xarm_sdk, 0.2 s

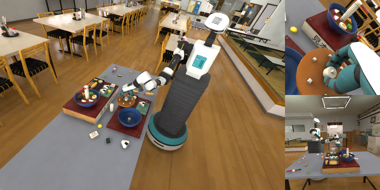R 624 -345 931, 0 0 -100, 49 -87 0, 19, tips 16 30 124, 24 63 125, 7 64 126, -10 42 56, -22 42 51. Base. Camera 1259 35 1602, -71 -29 -64, -50 85 17
arm.set_servo_cartesian([623.9, -345.0, 931.0, 179.9, 0.4, 29.1])
arm.set_gripper_position(164)
arm.move_thumb(15.6, 29.8, 124.2)
arm.move_index(23.5, 62.9, 125.3)
arm.move_middle(6.6, 63.8, 126.1)
arm.move_ring(-10.4, 42.3, 56.1)
arm.move_little(-21.9, 41.6, 51.0)
base.move(0.0, 0.0, 0.0)

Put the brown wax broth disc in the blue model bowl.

arm.set_servo_cartesian([653.0, -303.3, 917.6, 179.8, 0.1, 29.2])
arm.set_gripper_position(32)
arm.move_thumb(17.4, 51.4, 116.4)
arm.move_index(21.9, 52.9, 122.2)
arm.move_middle(5.9, 50.7, 120.8)
arm.move_ring(-10.6, 42.5, 56.0)
arm.move_little(-21.2, 40.8, 51.6)
